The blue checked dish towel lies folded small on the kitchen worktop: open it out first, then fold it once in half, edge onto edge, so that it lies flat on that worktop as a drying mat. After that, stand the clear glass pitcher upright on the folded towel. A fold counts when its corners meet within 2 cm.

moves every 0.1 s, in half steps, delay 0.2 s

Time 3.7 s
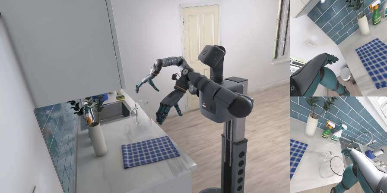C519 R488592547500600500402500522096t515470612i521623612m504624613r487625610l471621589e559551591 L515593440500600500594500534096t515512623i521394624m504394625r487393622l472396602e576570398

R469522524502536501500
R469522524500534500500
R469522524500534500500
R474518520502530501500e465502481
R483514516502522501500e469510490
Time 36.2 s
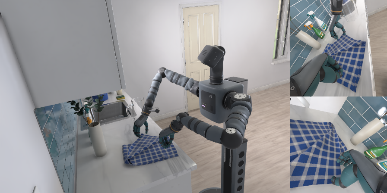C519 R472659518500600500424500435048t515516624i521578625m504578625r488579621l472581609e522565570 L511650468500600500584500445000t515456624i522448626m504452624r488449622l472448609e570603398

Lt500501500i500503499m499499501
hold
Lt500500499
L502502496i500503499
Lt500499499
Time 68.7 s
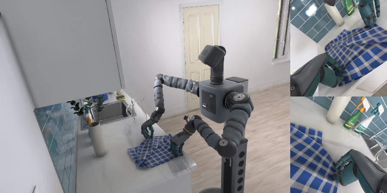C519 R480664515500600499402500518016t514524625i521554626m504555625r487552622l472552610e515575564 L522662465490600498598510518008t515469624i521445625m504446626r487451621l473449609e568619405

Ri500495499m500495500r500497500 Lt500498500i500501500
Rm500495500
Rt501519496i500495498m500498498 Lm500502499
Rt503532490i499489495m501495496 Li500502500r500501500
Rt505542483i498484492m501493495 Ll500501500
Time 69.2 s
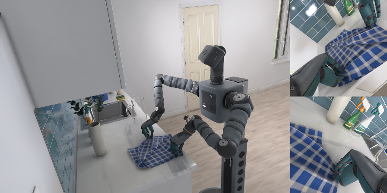C519 R480664515500600499402500518009t515523625i521547625m504548625r487547622l472549609e515575564 L522662465490600498598510518008t516469625i521446625m504446626r487452621l473450609e568619405

Lt500498500
R504508502t506535484i496483491m500490495 Lt499497499
Rt506533484m500489495 Lm500502499
Rt506534484i497482490m501488495 L502502501
Ri498481490
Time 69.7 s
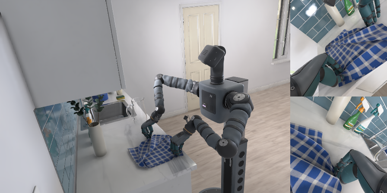C519 R480663515499600499402499518000t513535623i521546624m503549624r487547622l472549609e515575564 L522662465490600498598510518007t515468625i521447626m504446626r487453621l473451609e568619405

Lt500497500
hold
R504512502501500498500
R502498501500500500500
R503490499501500498500 Li500502499m500503499
R504482497
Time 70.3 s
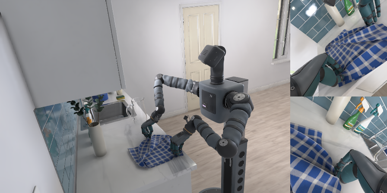C519 R480663515499600499402499518000t514536623i521547624m506549626r487547622l472549609e515575564 L522662465490600498598510518007t515468625i521447626m504446626r487453621l473451609e568619405

R504470497 Lm500502500
R504462497500502500500
R504462497503502499500
R502462496 Lm500502499
R502464496m499487493
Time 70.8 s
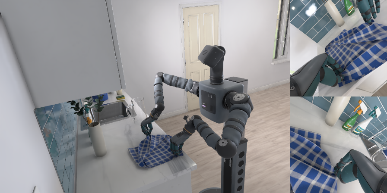C519 R480657515500600499402500519000t514536623i521547624m506549626r487547622l472549609e517571565 L522662465490600498598510518006t515468625i521447625m504447626r487453621l473451609e568619405

R502470496
R501484498
Rt506534484
hold
hold
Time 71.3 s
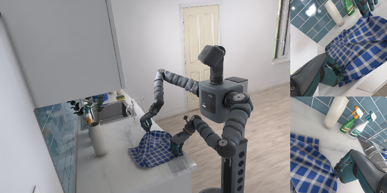C519 R480649514500600500402500519000t513537623i521547625m503548626r487547622l472549609e519566566 L522662465490600498598510518006t515468625i521447625m504447626r487453621l473451609e568619405

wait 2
R498478495498496504500
R494456490495490509500e511492517 Lt500500499i500498501m500498500r500496501l498496501
R490442485492486511500e516490524 Lt500508500i500486502m500487501r499482502l497483502
R488436485491486513500e519488524 L502498501t500515500i500479501m500479501r500474501l498475501
R487434482492486516500 L500478500500504496500t500516500i500474500m500477500r500475500l501475499
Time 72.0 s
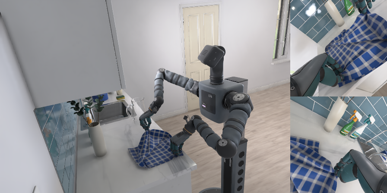C519 R479645513497600499401497516000t513537623i521547625m503549626r487547622l472549609e520565567 L522662465490600498598510517007t515468625i521447626m504447626r487452622l472451610e568619405

R487434482492484516500 L498454499499508488500t500515499i499485498m500485499r501485499
R485434481492484516500 L496436500496516486500t500507500r501491499l502491499
R484436478492486516500 L494430503493524487500t500502500i500499499l501495499
R483438477492488516500 L495436506489528490500t500499500
R480440474493488517500 L496444507488530493500
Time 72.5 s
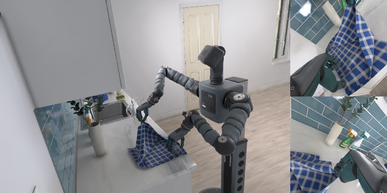C519 R474627508484598490401484502000t513537623i521547625m503549626r487547622l472549609e526561574 L522654466497600497599503511051t515487624i521421625m504421626r487422622l472421610e566613405

R479440471492488519500e499496497 L496450507489532494500t500499500e487456500
R478442468494490520500e497498494 L496456507491530495500
R477444470494490520500e497494489 L499464506492524498500
R477444467493490521500 L500474504494516499500
R477444467493490521500 L501486503496508498500
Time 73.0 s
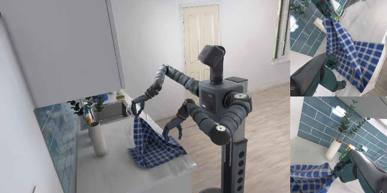C519 R467611501470593481405468493000t513537623i521547625m503549626r487547622l472549609e528559574 L520639467502599487598496483050t515486624i521421625m504421626r488420622l472418609e561601405

R478448468494490520500
R483454473496492516500 L503500499
R486464479495494513500
R492478489
hold
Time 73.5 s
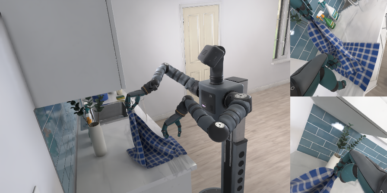C519 R459596492456586474414452486000t513537623i521547625m503549626r487547622l472549609e527556571 L520635468502599483597494475050t515486625i521421625m504421626r488420622l472418609e560599406

hold
hold
hold
hold
hold
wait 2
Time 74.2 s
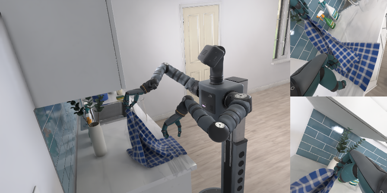C519 R458594491454584472415449486000t513537623i521547625m503549626r487547622l472549609e527556570 L520635468502599483597494475050t515486625i521421625m504421626r488420622l472418609e560599406

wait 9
R504498502
R504496518 L503502504502502501500
R503494538 L502504510
R503494549 L501506516504504500500
R501494555e516524542 L500506521504504500500
R501494555 L500508522506506501500
R501492555 L498510526506506501500
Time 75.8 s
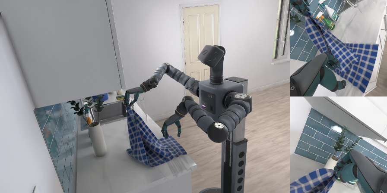C519 R458593498454584472415449486000t513537623i521547625m503549626r487547622l472549609e530558576 L519636470502599485596495473050t515486625i521421625m504421626r488420622l472418609e560600406

R502492553 L499510529507508499500
R501492555 L501510532509508500500
R499494554 L499512531508508502500
R497492553 L499512531508508502500
R495492552 L499510527509508500500
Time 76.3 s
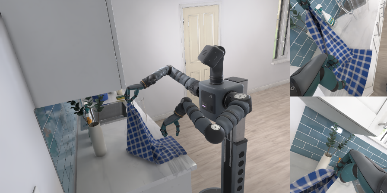C519 R457591513454584471415449486000t513537623i521547624m503549626r487547622l472549609e537565588 L518639478501600491594496467050t515486625i521421625m504421626r488420622l472418609e557603409

R494492554 L500508525507506499500
R494492554 L500508521506504501500
R495492552 L501506516504504502500
R496492546 L501504512504504502500
R497492537 L502504510
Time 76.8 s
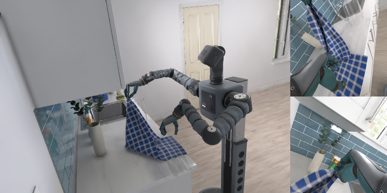C519 R455589528454584471415449486000t513537623i521547624m503549626r487547622l472549609e542573596 L518642486500600498592499461050t515486625i521421625m504421626r488420622l472418609e556607412

R499496520 L503502504503502499500
R502498505
hold
hold
hold
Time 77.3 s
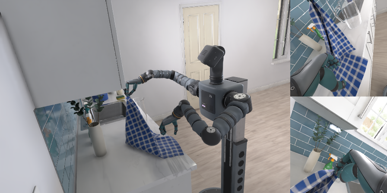C519 R454588536454584471415449486000t513537623i521547624m503549626r487547622l472549609e545578599 L517643488500600500591500459050t515486625i521421625m504421626r488420622l472418609e556608413

hold
hold
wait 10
R502504501 L492504516499498502500t500501500i500499500m500499500r500499500l500499500
R498510504 L478506534
R495514504 L464510551e466500552
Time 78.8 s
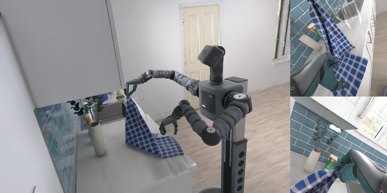C519 R454588536454584472415449486000t513537623i521547624m503549626r487547622l472549609e545578599 L517643488500600500591500459050t515486625i521421625m504421626r488420622l472418609e555608413

R494514503 L454512562501498503500e464498560
R496514503 L450514569503496504500
R497514501 L450514569
R497514501 L452514570501498503500
R496514503 L454514566501496503500e475482573
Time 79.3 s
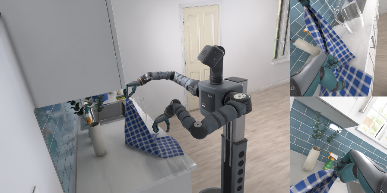C519 R452593537454584472415449486000t513537623i521547624m503549626r487547622l472549609e544579599 L505646505499600500592501461052t515487625i521420625m504420626r488419622l472417609e547608428

R496514503 L459516553e483478559
R496514503 L464518538503498504500e491496547
R497512501 L470524527e497512539
R497512501 L474530520e499514536
R496512503 L477528517
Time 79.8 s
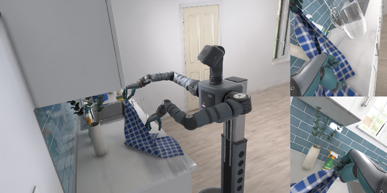C519 R450597539454584472415449486000t513537623i521547624m503549626r487547622l472549609e544580599 L493651520498600501593502463052t515487625i521420625m504420626r488419622l472417609e542606445

R496512503 L482522513
L492514507
hold
hold
hold
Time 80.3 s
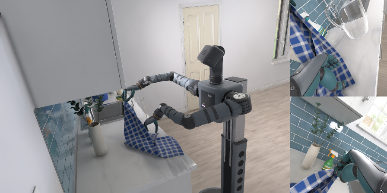C519 R448600539454584472415449486000t513537623i521547624m503549626r487547622l472549609e543580599 L488658523498600501593502463052t515487625i521420625m504420626r488419622l472417609e542609452

L503498499
hold
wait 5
L501502498
L500508500
L500510500
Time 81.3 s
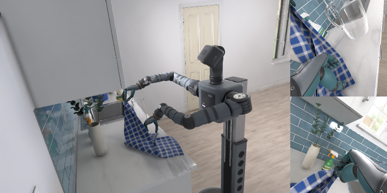C519 R448600539454584472415449486000t513537623i521547624m503549626r487547622l472549609e543580599 L488657524498600501593503463052t515487625i521420625m504420626r488419622l472417609e542609452

L500510500
L500510500
L501510498
L499508497
L498508499
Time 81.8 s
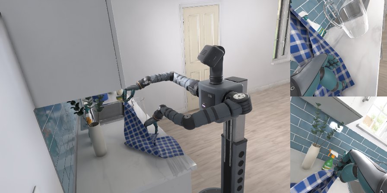C519 R448600539454584472415449486000t513537623i521547624m503549626r487547622l472549609e543580599 L487660524498600501593503463052t515487625i521420625m504420626r488419622l472417609e542610453

L500510500
L503510499
L505510498
L505510498
L504514497
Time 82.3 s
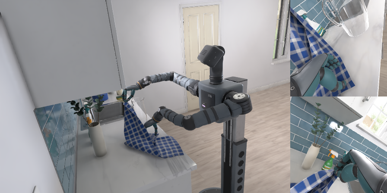C519 R448600539454584472415449486000t513537623i521547624m503549626r487547622l472549609e543580599 L486663524497600501593503463052t515487624i521420625m504420626r488419622l472417609e543612454

L503498499
L504498497
hold
hold
hold
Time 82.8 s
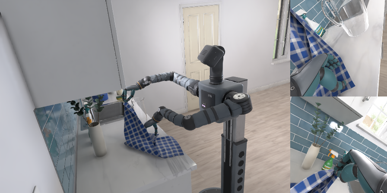C519 R448600539454584472415449486000t513537623i521547624m503549626r487547622l472549609e543580598 L486663524498600501593502463052t515487624i521420625m504420626r488419622l472417609e543612455

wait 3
L504502497
L504504497
hold
L503506499
hold
L504506497
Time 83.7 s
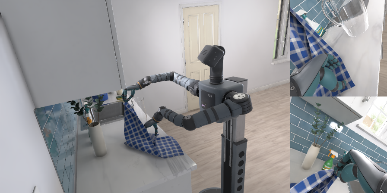C519 R448600539454584472415449486000t513537623i521547624m503549626r487547622l472549609e543580599 L486663524498600501593503463052t515487624i521420625m504420626r488419622l472417609e543612454

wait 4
Lt500495500i500505500m500505500r500505500l500506500
hold
Li500505500m500505500r500505500l500506500
Lt500495500i500505500m500506500r500505500l501506500
Lm500506500r500505500l501506500
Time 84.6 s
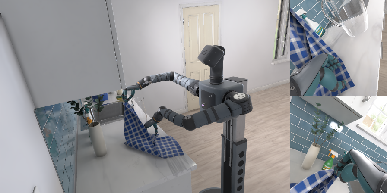C519 R448600539454584472415449486000t513537623i521547624m503549626r487547622l472549609e543580598 L486663524498600501593502463046t515485624i521424625m504424626r488423622l472423609e543612455

Lt501495500i500505500m500506500r500506500l500506500
Lt501495500i500504500m500506500r500506500l500505500
Lt501495500i500504500m500506500r500506500l500505500
Lt501495500i500504500m500506500r500506500l500505500
Lt501494500i500504500m500506500r500506500l500505500
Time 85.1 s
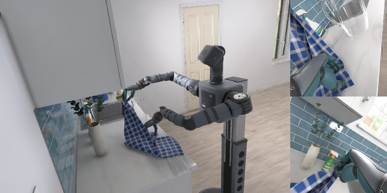C519 R448600539454584472415449486000t513537623i521547624m503549626r487547622l472549609e543580598 L486663524498600501593502463035t514482624i521431625m504432626r488432622l472431609e543612455

Li500504500m500506500r500506500l500505500
L504508497t500494500i500504500m500506500r500506500l500505500
Lt500494500i500504500m500506500r500506500l500505500
L504506497t500494500i500504500m500506499r500506500l500505500
Lt501494500i500504501m500506500r500506500l500505500
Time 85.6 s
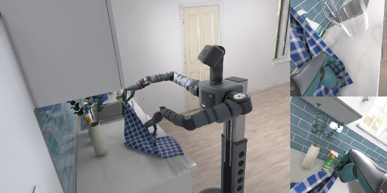C519 R448600539454584472415449486000t513537624i521547624m503549626r487547622l472549609e543580598 L486663524497600501593503463022t515476624i521437625m504441626r488441622l472439609e543612454

Lt501494500i500504500m500506500r500506500l500505500
L504508497t501494500i500506500m500505500r500506499l500505500
Lt500494500i500507500m500506500r500506499l500505500
Lt500493500i500506500m501506499l501505500
L506508497t500493499i500507499m501502499r500502500
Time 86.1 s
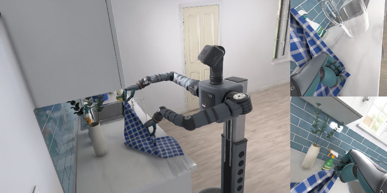C519 R448600539454584472415449486000t513537624i521547624m503549626r487547622l472549609e543580598 L486663524497600501593503463008t515469625i521443626m503448626r488450622l472447609e543612454

Lt500492499i500508498
Lt500492499l500501500
Lt500494499i500502499
Lt501485495i499509497m500505498
Lt503472488i498517493m500509496
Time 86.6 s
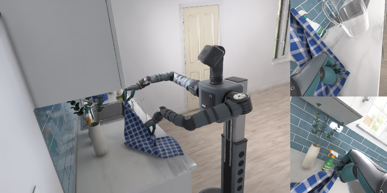C519 R448600539454584472415449486000t513537624i521547624m503549626r487547622l472549609e543580599 L486663524497600502593503463000t515463625i522448626m504449626r488453621l472451609e543612454

Lt505462480i497523489m501513494
hold
Li500523489
hold
hold
Li497522489
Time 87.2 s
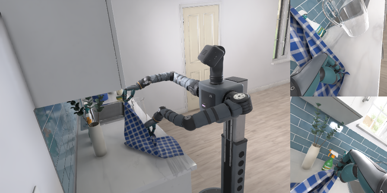C519 R448600539454584472415449486000t513537624i521547624m503549626r487547622l472549609e543580598 L486663524497600502593503463000t514462625i521449626m502453625r488453621l472451609e543612454

L503498499500500500500
L505484496498500499500
L506472492
L507456486
L506446480
L506438471e492452473
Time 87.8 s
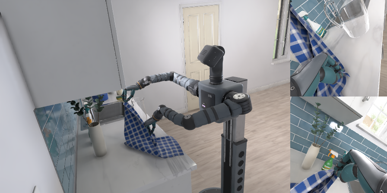C519 R448600539454584472415449486000t513537624i521547624m503549626r487547622l472549609e543580599 L486659523498600501593503463000t515461624i522449626m502453625r488453621l472451609e542611453

L507434461e492440464
L506442463
L505456473
L506476485e499482493
Le499488502
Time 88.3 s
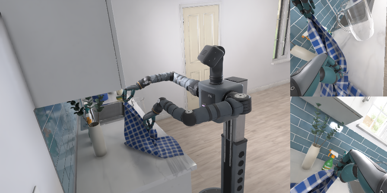C519 R448600539454584472415449486000t513537624i521547624m503549626r487547622l472549609e543580599 L487643515497600501593503463000t515461624i522449626m502453625r488453621l472451609e541600444

L504498500498502499500
L503500499
L503500499500500500500
hold
hold
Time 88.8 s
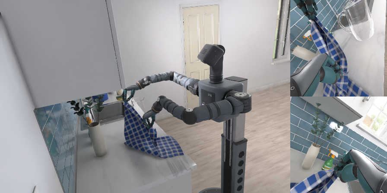C519 R448600539454584472415449486000t513537624i521547624m503549626r487547622l472549609e543579599 L487641514498600500593502462000t515461624i522449626m502453625r488453621l472451609e541597443

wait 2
L504500497
hold
R507496499498500499500 L505494496
R517486498491504495500 L514472487497504505500e502478483
R530474498483508493500 L525448475496508512500e504454466
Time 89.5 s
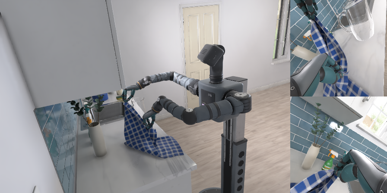C519 R448600539454584472415449486000t513537624i521547624m503549626r487547622l472549609e543579599 L487641514498600500593502463000t515461624i522449626m502453625r488453621l472451609e541597443

R539464498478510491500 L532428465495512513500e511448454
R544458498474512489500 L535418460493514514500e516448452
R547462497473514488500 L536416458492514516500
R547462497473514486500 L536414458492514516500
R546458499473512486500 L536412458492514516500
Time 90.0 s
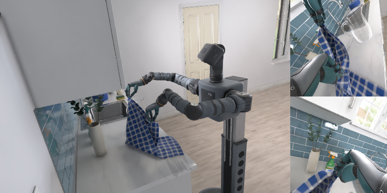C519 R457592538458581460411455503000t513537623i521547624m503549626r487547622l472549609e546584601 L493625505486599496588511454000t515461624i522449626m502453625r488453621l472451609e543586433

R546460499473512488500 L536414458492514516500
R547460497473514488500 L536414458493514517500
R547460497473514488500 L536414458493514517500
R545458496473512488500 L536414458493514517500
R544454498474512489500 L537414460493514517500
